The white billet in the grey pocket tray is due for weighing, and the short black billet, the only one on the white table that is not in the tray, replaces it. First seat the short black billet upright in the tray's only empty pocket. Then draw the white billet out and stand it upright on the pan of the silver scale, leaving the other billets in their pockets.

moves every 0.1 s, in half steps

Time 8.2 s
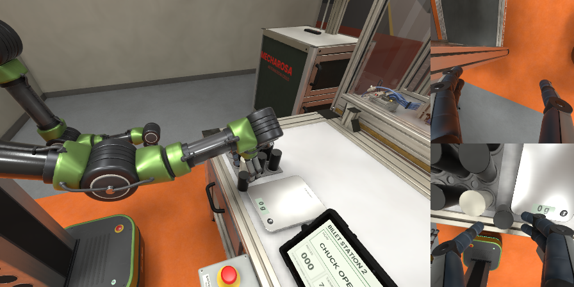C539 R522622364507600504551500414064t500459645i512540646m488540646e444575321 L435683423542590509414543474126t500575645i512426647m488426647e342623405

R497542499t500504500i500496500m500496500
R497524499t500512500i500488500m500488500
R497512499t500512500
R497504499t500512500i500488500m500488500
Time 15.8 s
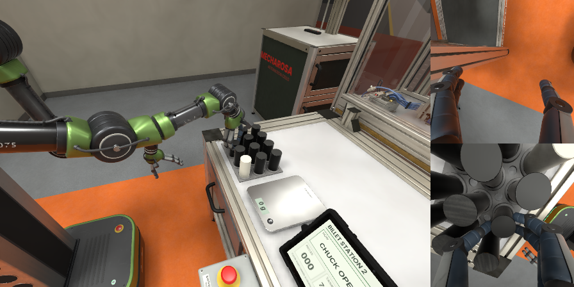C539 R517628408505600494437498422033t500475645i512526647m488525646e433572347 L435683423542590509414543474126t500575645i512426647m488426647e342623405

R497494499t500497500i500503500m500503500
R497486499t500497500i500504500m500504500
R497472497t500494500i500506500m500507500
R499446496m500505500
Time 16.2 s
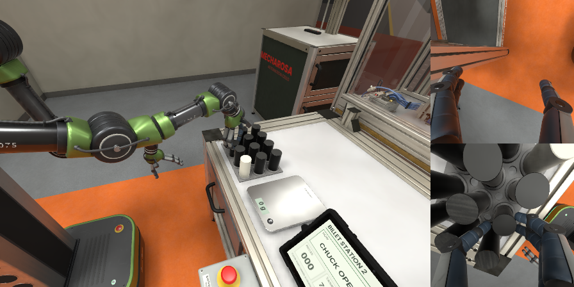C539 R517627408505600494437499422041t500471645i512530647m488529647e433572347 L435683423542590509414543474126t500575645i512426647m488426647e342623405

R501424491499500498500t500496500
R507426469494498490500t500497500m500502500
R513444441486494482500t500496500i500502500m500503500
R517472409481492473500
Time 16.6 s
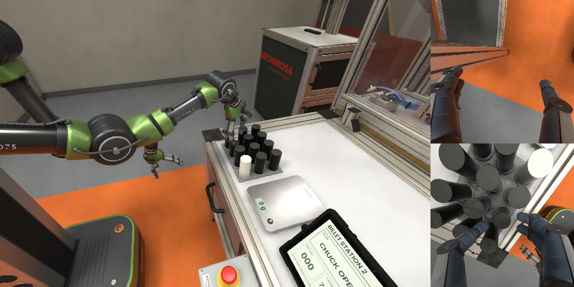C539 R518616404510599491438499422050t500466645i512533647m488533647e432575345 L435683423542590509414543474126t500575645i512426647m488426647e342623405

R523486390477490468500t500497500i500503500m500503500
R522496383477490468500i500502500
R521498390479492470500
R513502419485494478500
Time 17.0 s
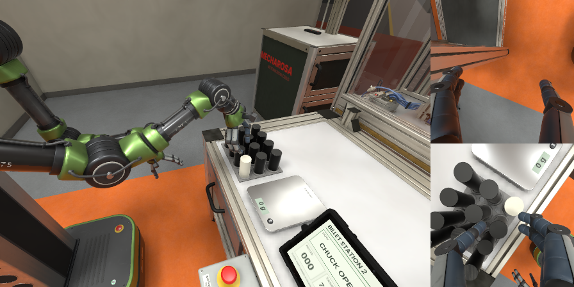C539 R523614386528594481442500418055t500464645i512535647m488535646e427587338 L435683423542590509414543474126t500575645i512426647m488426647e342623405

R508504449490496485500
R503504475493498492500
hold
hold
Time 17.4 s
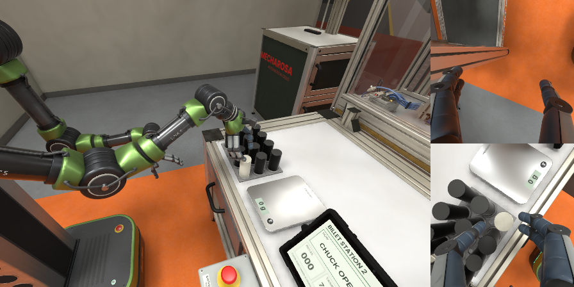C539 R524615379534591476444500417055t500464645i512535647m488536646e425592335 L435683423542590509414543474126t500575645i512426647m488426647e342623405

hold
hold
R499506498
R499518498
R500534496
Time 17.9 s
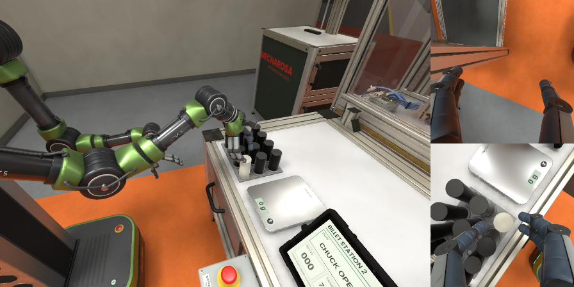C539 R524617379534591476444500417055t500464645i512535647m488536646e425592335 L435683423542590509414543474126t500575645i512426647m488426647e342623405

R500546496
R500544496
R499536498t500504500i500496500m500496500
R499522498t500512500i500488500m500488500
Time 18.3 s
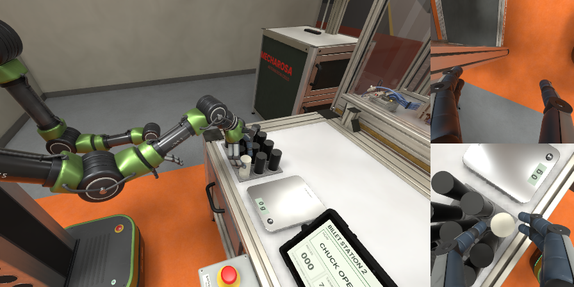C539 R524624379534591476444500417052t500465645i512534647m488534647e424593334 L435683423542590509414543474126t500575645i512426647m488426647e342623405

R498512501
Rt500511500i500489500m500489500
Rt500503499i500497499m500497499
Rt500507497i500495498m500495498
Rt500512496i500491497m500491497
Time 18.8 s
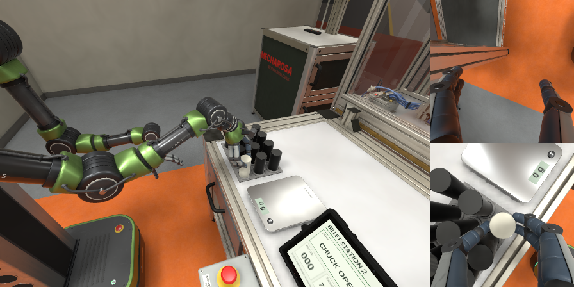C539 R524625379534591476444500417034t500474645i512525646m488526646e423594334 L435683423542590509414543474126t500575645i512426647m488426647e342623405

hold
R499498498i500490498m500490498
R499494498t500511497
R497486499
R497470499
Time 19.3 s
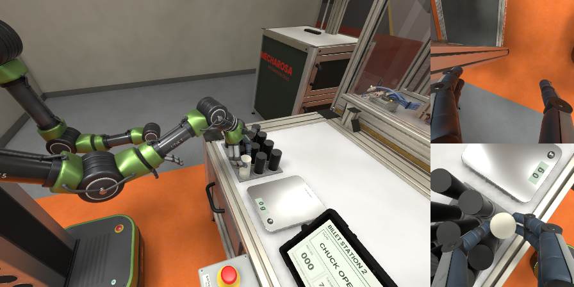C539 R524624379534591476444500417033t500475645i512525646m488525646e423594334 L435683423542590509414543474126t500575645i512426647m488426647e342623405

R496452500
R496444500
R497446497
R499460498
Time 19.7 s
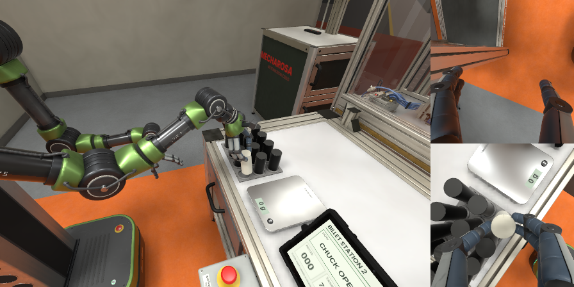C539 R524616379534591476444500417032t500475645i512524646m488525646e424592334 L435683423542590509414543474126t500575645i512426647m488426647e342623405

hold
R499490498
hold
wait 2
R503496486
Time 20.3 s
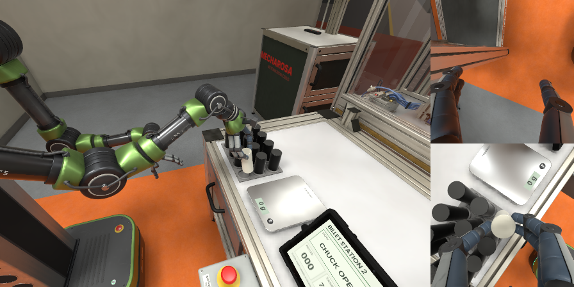C539 R524614379534591476444500417032t500475645i512524646m488525646e425591335 L435683423542590509414543474126t500575645i512426647m488426647e342623405

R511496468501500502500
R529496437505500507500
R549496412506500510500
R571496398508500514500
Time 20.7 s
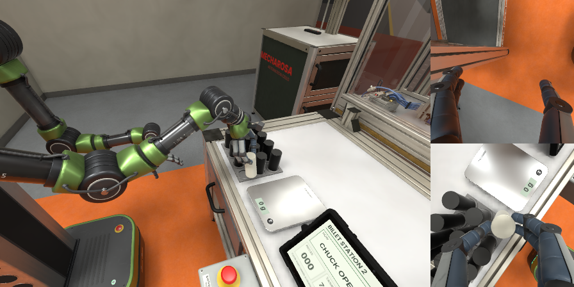C539 R527614373533592477444499417032t500475645i512524646m488525646e428591331 L435683423542590509414543474126t500575645i512426647m488426647e342623405

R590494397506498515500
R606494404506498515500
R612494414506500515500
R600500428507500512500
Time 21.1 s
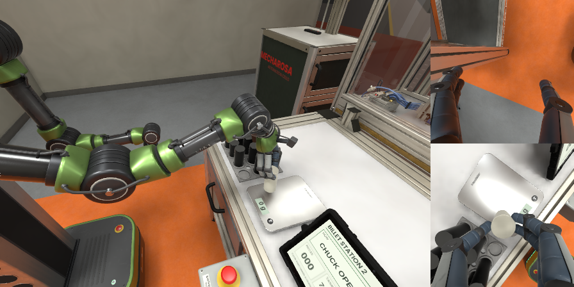C539 R545614355523595481444497417032t500475645i512524646m488525646e441578323 L435683423542590509414543474126t500575645i512426647m488426647e342623405

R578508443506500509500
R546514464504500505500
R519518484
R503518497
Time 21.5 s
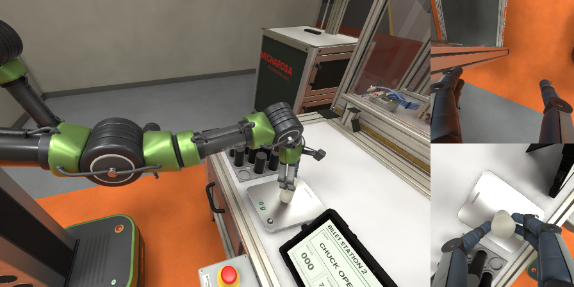C539 R555616348519597483444496417032t500475645i512524646m488525647e451560320 L435683423542590509414543474126t500575645i512426647m488426647e342623405

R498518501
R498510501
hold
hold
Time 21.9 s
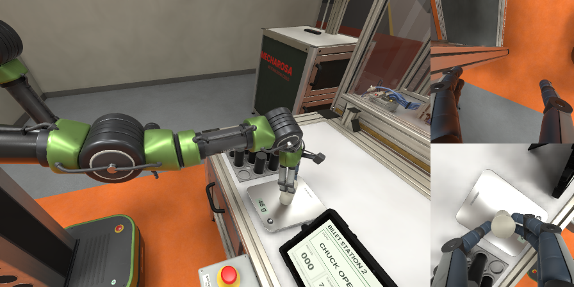C539 R556619348519597483444497417032t500475645i512524646m488525646e451558320 L435683423542590509414543474126t500575645i512426647m488426647e342623405

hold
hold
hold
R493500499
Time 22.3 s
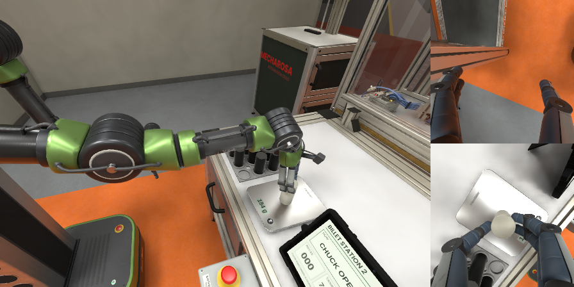C539 R556619348519597483444497417032t500475645i512524646m488525646e451558320 L435683423542590509414543474126t500575645i512426647m488426647e342623405

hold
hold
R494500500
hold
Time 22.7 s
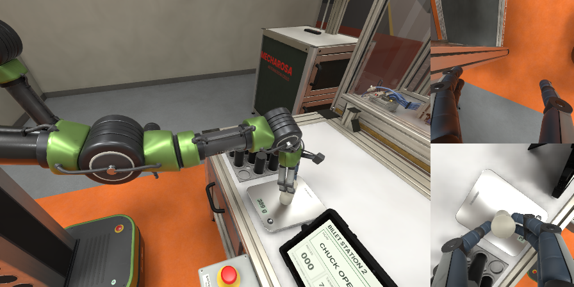C539 R555619348519597483444497417032t500475645i512524646m488525646e451559320 L435683423542590509414543474126t500575645i512426647m488426647e342623405

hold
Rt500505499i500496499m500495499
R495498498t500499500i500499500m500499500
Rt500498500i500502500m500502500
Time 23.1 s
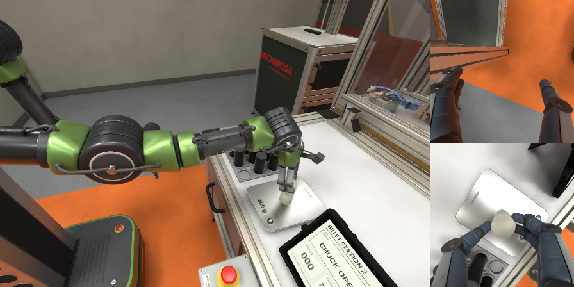C539 R555619348519597483444497417033t500474645i512524646m488526647e451559320 L435683423542590509414543474126t500575645i512426647m488426647e342623405

R495496498t500500499i500501500m500501500
R495488498t500499500i500502500m500502500
R491476499t500501500m500501500
R484454498t500490501i500511500m500510500
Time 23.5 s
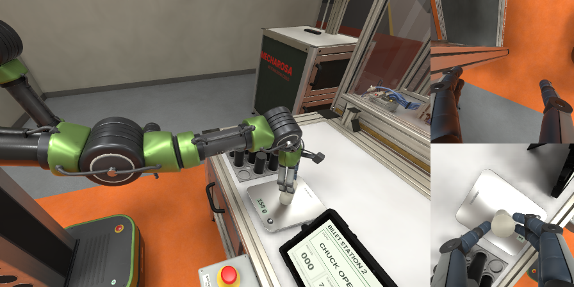C539 R555618347519597483444497417037t500473645i512526647m488527647e451561320 L435683423542590509414543474126t500575645i512426647m488426647e342623405

R476434499t500493501i500506500m500504500
R461420499t500486501i500512500m500511500
R444416501t500496500i500503500m500503500
R423422501t500490500i500510500m500510500
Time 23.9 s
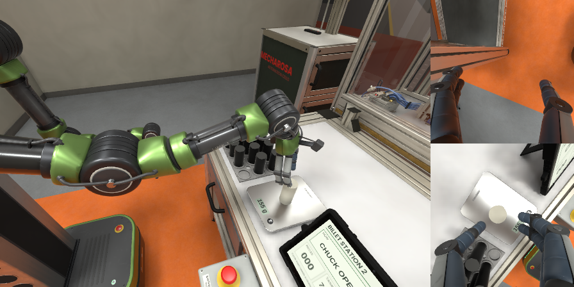C539 R551608347519597484444497417055t500463646i512535647m488535647e447569320 L435683423542590509414543474126t500575645i512426647m488426647e342623405

R408428502t500497500i500504500m500504500
R406438503t500489500i500512500m500512500
R415446504t500497500i500504500m500504500
R434458503t500489500i500511500m500511500
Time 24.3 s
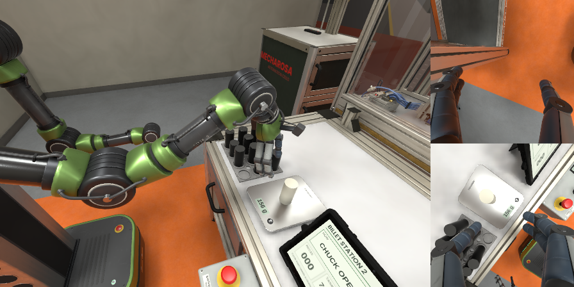C539 R536596348520597484445498417074t500454646i512544647m488545647e441580320 L435683423542590509414543474126t500575645i512426647m488426647e342623405

R456470503t500487500i500514500m500513500
R475484502
hold
hold
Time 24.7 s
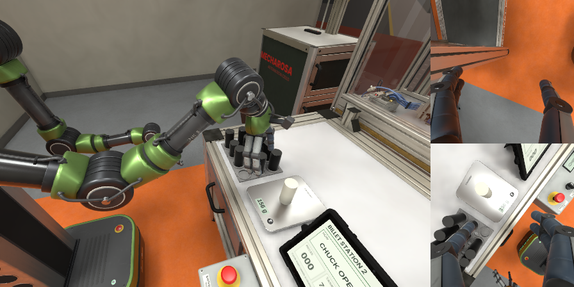C539 R530592348519597484444497417097t500442646i512557647m488556647e439582321 L435683423542590509414543474126t500575645i512426647m488426647e342623405

hold
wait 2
R499496498
R502496499
hold
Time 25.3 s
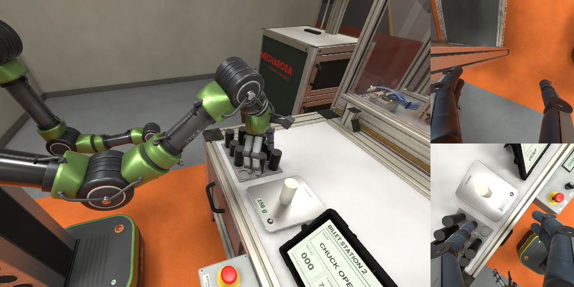C539 R530592348519597483444497417099t500441646i512558647m488557647e439582321 L435683423542590509414543474126t500575645i512426647m488426647e342623405

hold
hold
hold
hold
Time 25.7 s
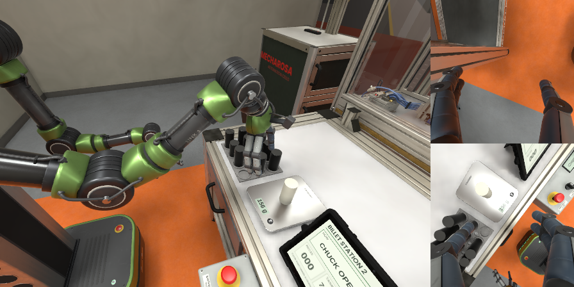C539 R531592348519597483444497417099t500441646i512558647m488557647e439582321 L435683423542590509414543474126t500575645i512426647m488426647e342623405

hold
hold
hold
hold
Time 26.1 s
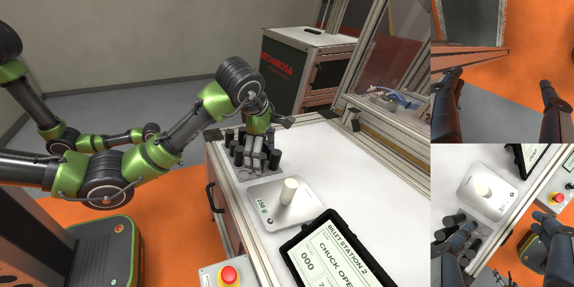C539 R531592348519597483444497417099t500441646i512558647m488557647e439582321 L435683423542590509414543474126t500575645i512426647m488426647e342623405

done
